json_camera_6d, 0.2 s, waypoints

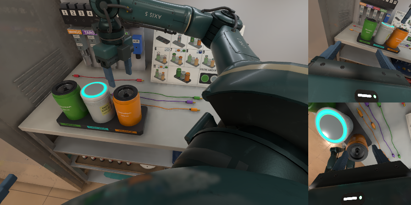R -112 -86 471, -1 69 72, 54 -61 59, 72. L -385 178 320, 0 -58 81, 100 0 -1, 105. Base. Head -48 46. Camera 482, 0 -70 -72
{"right": {"position": [-0.112, -0.086, 0.471], "rotation": [-0.844, -0.389, 0.369, 0.536, -0.605, 0.589], "gripper": 0.072}, "left": {"position": [-0.385, 0.178, 0.320], "rotation": [-0.003, -0.813, -0.583, 1.000, 0.001, -0.006], "gripper": 0.105}, "base": [0.000, 0.000, 0.000], "head": [-0.832, 0.798]}

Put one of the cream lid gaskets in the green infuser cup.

{"right": {"position": [-0.044, -0.084, 0.476], "rotation": [-0.849, -0.375, 0.372, 0.529, -0.607, 0.594], "gripper": 0.098}, "left": {"position": [-0.386, 0.179, 0.321], "rotation": [-0.003, -0.813, -0.582, 1.000, 0.000, -0.005], "gripper": 0.105}, "base": [0.000, 0.000, 0.000], "head": [-0.831, 0.798]}
